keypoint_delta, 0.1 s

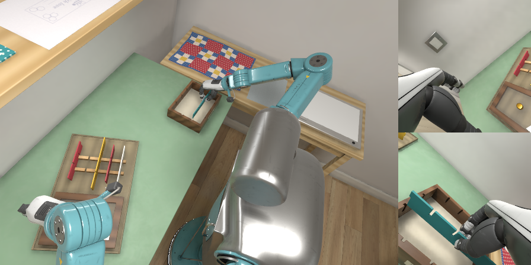R 201 871 800, -7 100 3, -89 -7 45, 0, tips 14 40 124, 20 54 125, 4 55 125. L -190 623 154, 0 100 0, 94 0 -34, 96, tips 15 12 123, 21 -106 124, 4 -106 125. Base. Camera 1779, 16 81 56, 98 -19 0

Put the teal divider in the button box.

R500507499500501501500501501t500509497i500494498m500498499 B500500500
